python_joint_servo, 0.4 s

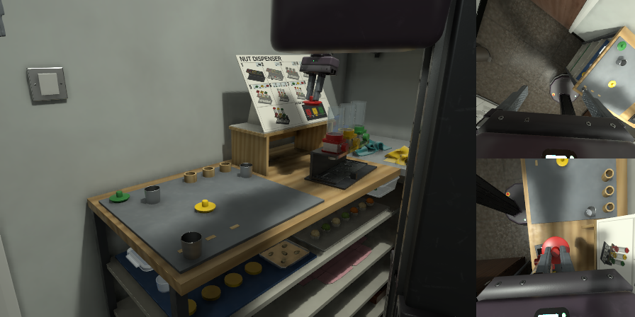R joints 64 131 -90 108 -64 25 7, 159 -566 294, 12 22 -97, 88 -47 1, 17. L joints 127 34 -119 91 -84 30 141, 519 202 458, 0 0 -100, 0 -100 0, 110. Torso joints 939. Base. Camera 27 487 411, 33 -90 -30, -94 -34 -1
right.servo_j([1.123, 2.295, -1.566, 1.878, -1.122, 0.428, 0.119])
right.gripper.move(0.017)
left.servo_j([2.223, 0.592, -2.074, 1.583, -1.461, 0.526, 2.454])
left.gripper.move(0.110)
torso.move(0.939)
base.move(0.000, 0.000, 0.000)

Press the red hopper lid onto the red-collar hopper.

right.servo_j([1.055, 2.341, -1.614, 1.721, -1.137, 0.534, -0.177])
right.gripper.move(0.009)
left.servo_j([2.220, 0.590, -2.075, 1.581, -1.459, 0.524, 2.455])
torso.move(0.940)
